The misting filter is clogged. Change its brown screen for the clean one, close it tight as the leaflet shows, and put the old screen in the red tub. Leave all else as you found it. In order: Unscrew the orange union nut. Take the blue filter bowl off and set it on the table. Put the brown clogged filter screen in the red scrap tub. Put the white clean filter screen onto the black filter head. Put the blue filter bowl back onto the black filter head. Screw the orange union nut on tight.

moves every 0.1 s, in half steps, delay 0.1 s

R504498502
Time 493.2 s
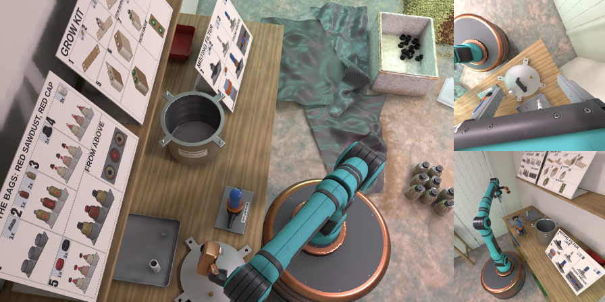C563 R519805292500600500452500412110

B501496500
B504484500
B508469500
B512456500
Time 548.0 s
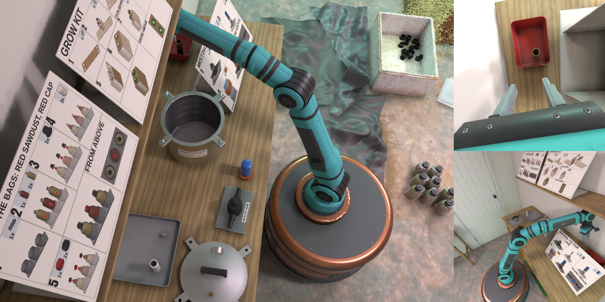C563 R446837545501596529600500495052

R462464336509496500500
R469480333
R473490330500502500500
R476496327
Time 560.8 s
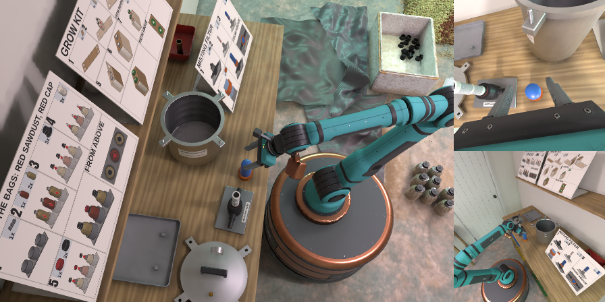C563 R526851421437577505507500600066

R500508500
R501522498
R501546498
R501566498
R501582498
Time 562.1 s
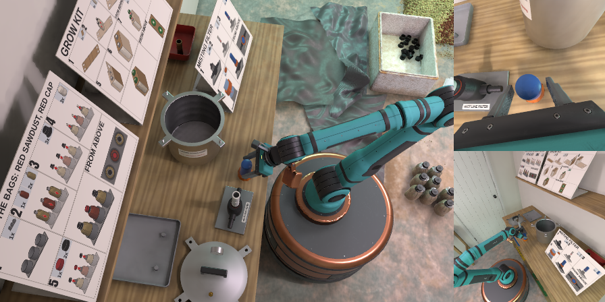C563 R526871421437577505507500600066

hold
R501498498
hold
hold
R501486498
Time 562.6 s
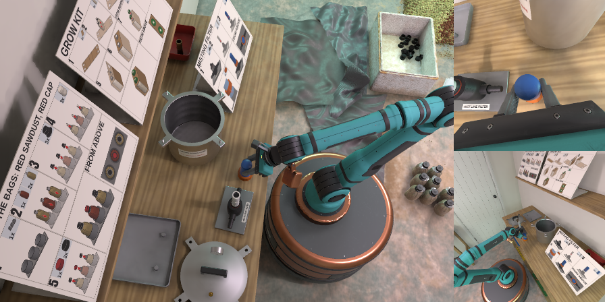C563 R526871421437577505507500600041

R501468498
R501436498
R501406498
R500374500
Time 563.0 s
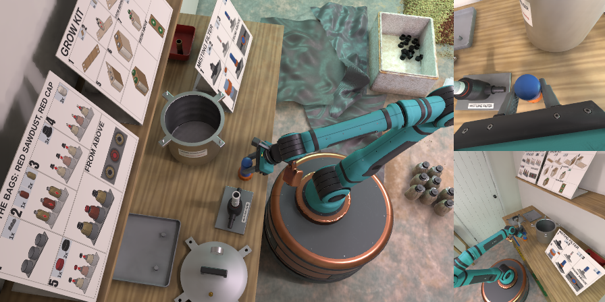C563 R526865421437577505507500600041

R501352498500500500500
R499340488500498500500
R494340473500494500500
R484360442500484500500
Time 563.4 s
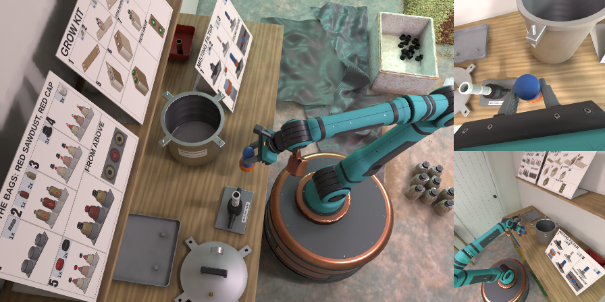C563 R526841420437578504507500600041

R474386412500474500500
R464424379499466502500
R461456358499460502500
R463482358499460502500
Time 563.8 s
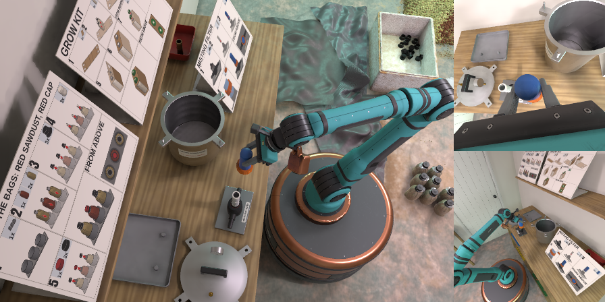C563 R521823406437578496493500600041

R468494372500464500500
R476500402500472500500
R485500432499480502500
R492500464
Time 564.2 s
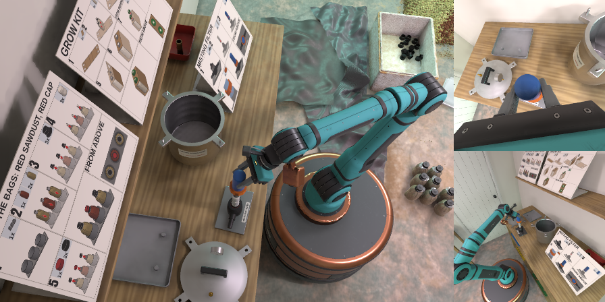C563 R516821386439578484474499597041

R498500484
hold
hold
hold
R501508498
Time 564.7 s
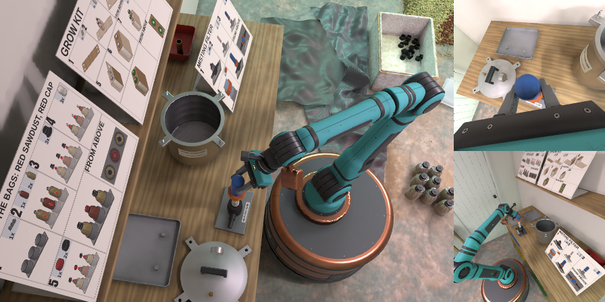C563 R515822383439577482471500596041

R499522497
R499546497
R500568500
R502588501
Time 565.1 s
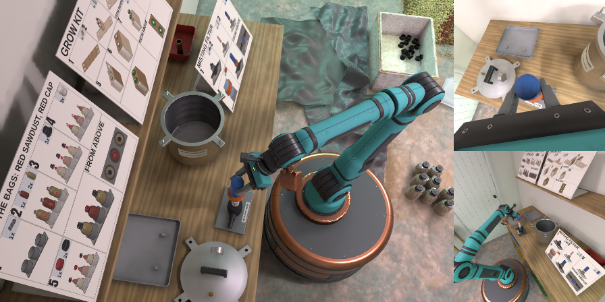C563 R515825383439577482471500596041

R502598501
R502592501
R503578499
R503560499
